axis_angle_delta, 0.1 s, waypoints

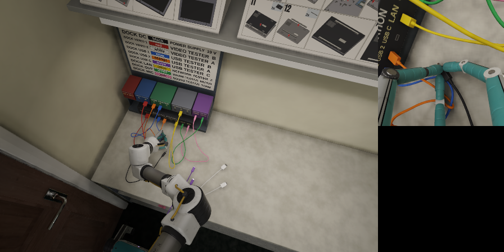R 726 -21 16, 67 -4 -74, -74 5 -67, 5, tips 0 -4 200, 9 5 200, -12 5 200. Base. Camera 300 -313 1097, 44 15 -88, 34 -94 1

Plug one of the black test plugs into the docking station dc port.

position: 0.0 -0.1 0.0; rotation: -0.30 -0.29 -0.91 0.8; gripper: 0.0; thumb: 0.0 0.6 -0.3; index: -1.0 -0.6 -0.4; middle: 1.1 -0.4 -0.3
base: 0.0 0.0 0.0
